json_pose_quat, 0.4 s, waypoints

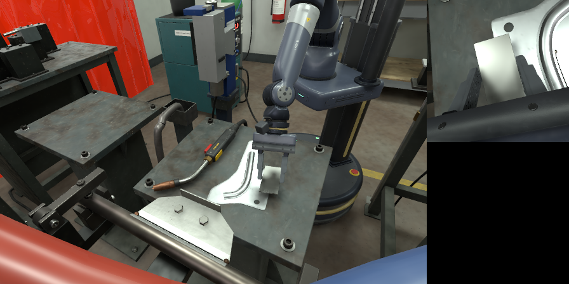R 473 427 43, 26 48 -84, 82 -57 -7, 49. Camera 713 824 526, -17 -77 -62, -96 27 -7
{"arm": {"position": [0.473, 0.427, 0.043], "rotation": [0.159, -0.854, -0.436, -0.233], "gripper": 0.049}}

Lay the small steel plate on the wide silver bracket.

{"arm": {"position": [0.509, 0.436, 0.026], "rotation": [0.123, -0.862, -0.422, -0.252], "gripper": 0.040}}
